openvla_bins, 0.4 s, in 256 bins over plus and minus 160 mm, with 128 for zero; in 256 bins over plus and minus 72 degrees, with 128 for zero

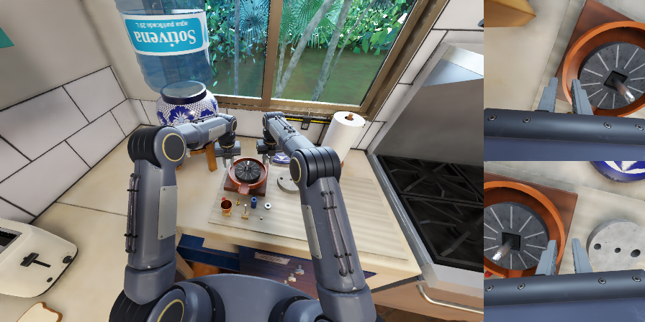R 122 3 810, 0 71 70, 99 -8 8, 21. L -62 17 795, 0 71 71, 99 -8 8, 20. Base. Camera 695, 0 -71 -71

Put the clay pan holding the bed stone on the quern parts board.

127 139 140 128 128 128 50 128 142 141 128 128 128 46 128 128 128
